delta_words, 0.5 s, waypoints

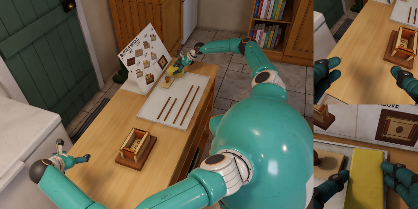R 51 980 1348, -62 76 22, 23 -10 97, 50, tips 0 -34 146, 12 32 147, -12 35 147. L -379 797 564, 4 70 71, 100 0 -7, 81, tips 0 49 145, 12 -49 147, -12 -49 147. Base. Camera 1855, -5 69 72, 100 7 0

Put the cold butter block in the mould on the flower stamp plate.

R left 10 up 40 near 20 ccw 1 close 18t500532488i500474492m500472492 L left 1 tipaway 0 open 1t500500500i500500500m500501500 B500499500
